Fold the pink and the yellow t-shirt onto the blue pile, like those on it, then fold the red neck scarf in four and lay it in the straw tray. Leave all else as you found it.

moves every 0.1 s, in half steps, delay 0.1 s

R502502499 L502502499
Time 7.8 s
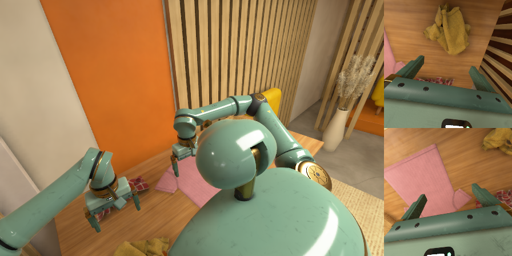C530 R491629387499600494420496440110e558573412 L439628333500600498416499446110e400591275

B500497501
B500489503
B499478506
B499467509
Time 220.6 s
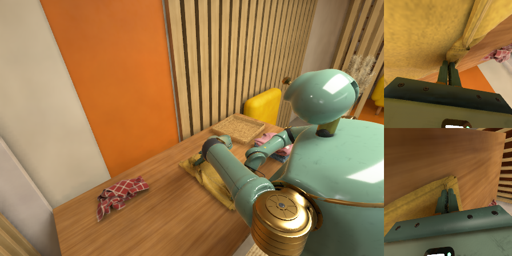C530 R535679385449569448453427450004e625636452 L496677444430571509437445444004e515601379

R500508497
hold
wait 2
R498508497500500500507 L498508497500500500514
R495508493500500500518 L494506495500500500518
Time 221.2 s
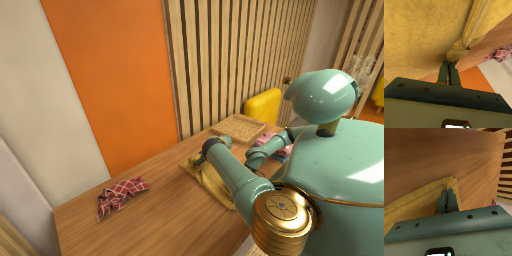C530 R535678384449569448453427450004e625636452 L496677444430571509437445444004e515601379

R495504493 L494506495
R499502498500500500504 L500504497500500500503
R505494504 L513496498
R514488510500500500504 L523490498500500500505
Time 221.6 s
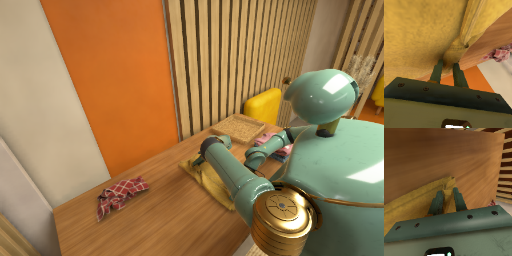C530 R534677384449569448453427450026e624636452 L495675444430571509437445444025e514599379

R522484517 L528484495
R526480523502500499500 L530480491
R530480528509500491500 L524480488501498492500
R530480532516500481500 L518484484503496480500
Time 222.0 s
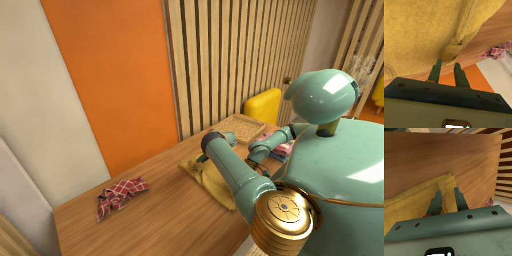C530 R541670389451572450451430448030e628629456 L502669442432573509436447444030e514592379

R529480538520500476500 L512484482505496477500
R531478544523500477505 L511482480505494477500
R534478552523498477500 L512484479504494478500
R534478559520498476500 L508484477504496478500
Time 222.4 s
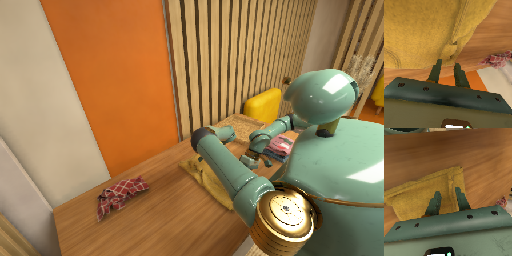C530 R547665398462584461442446439035e626620460 L505664439444582510431460440030e506587375

R536476568520500476500 L501482474504496478500
R539474573521500475500 L499484471504496478500
R543474578521500475500 L497484468504496478500
R542476576520500476503 L494482467505494479500
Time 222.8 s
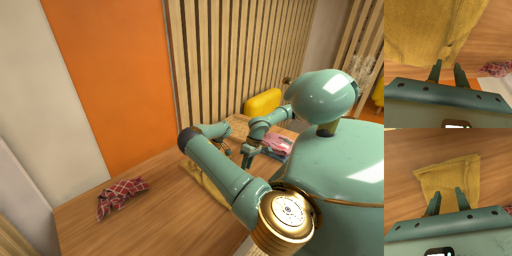C530 R556657414478594475434467432035e628606464 L506658433458590511427474437030e496582369

R526488548511500485500 L495492479504496488500
R509502516505500494496 L499504491
hold
hold
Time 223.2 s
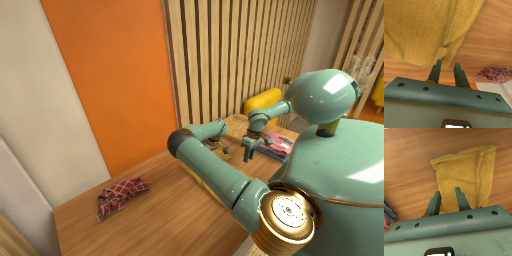C530 R560654423487598482432478430034e631598465 L506655429465593513427481435030e489580363

hold
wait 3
R501510502 L499512498
Le496510498
hold
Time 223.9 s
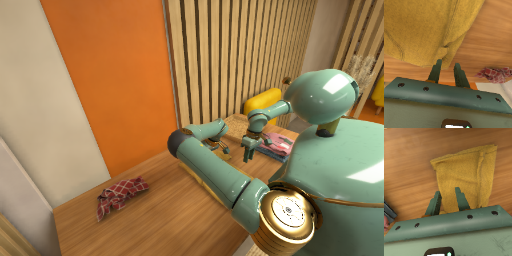C530 R560654423487598483432478430034e631598465 L505655429465593513427481435030e489581362

hold
hold
R495510541504500499500 L523508477500500493500
R487510582509500496500 L544506454497500485500
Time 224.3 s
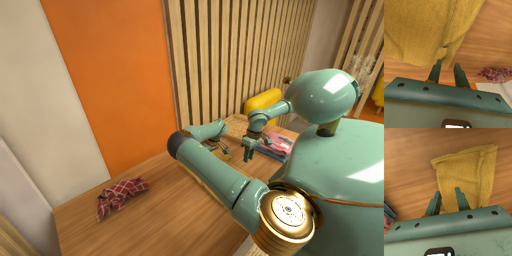C530 R560654423487598483432478430034e631598465 L505655429465593512427481435030e489581362

R487512595511500495500 L549506445497498482500
R486514591514500495500 L551510447497498482500
R483514583514502495500 L549512451497500482500
R480512575514502495505 L548510454496498481505
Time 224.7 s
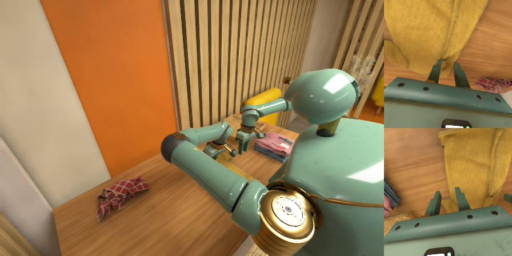C530 R557654443490599490431486429034e632594465 L516655419476596511425489435030e484581358

R475514565514500495500 L548510456494498482500
R471516555512500496496 L548510461496500483496
R466518549509500499500 L550512467495500486500
R464522543506500501500 L555516473494498492500
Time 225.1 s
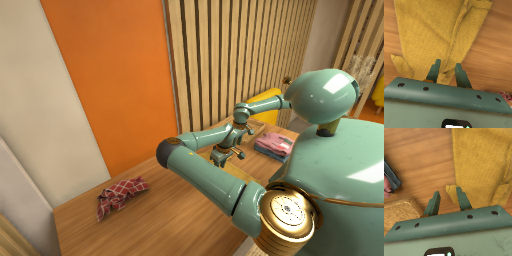C530 R552656458494600499430495428039e627592465 L527655410489599509425497434035e481583355

R465526537504500502500 L563524482494500495500
R465528537503500505500 L570528492494500495500e531528537
R465532534 L577532502494500495500
R469534529504500502500 L583538510495500496500
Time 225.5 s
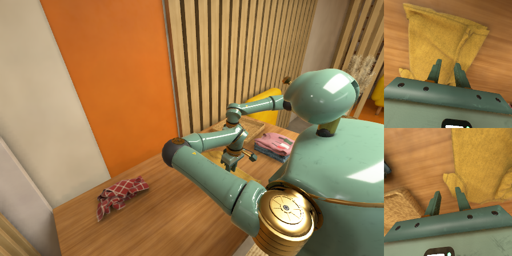C530 R544659467493600501430496428035e620594464 L541657406494600504425498434032e485587360

R472536527504500502505 L586542515497500495500
R473538524 L590544520495500493500
R472540520502500503497 L590548527495500493500
R476538517 L585548530497500495500
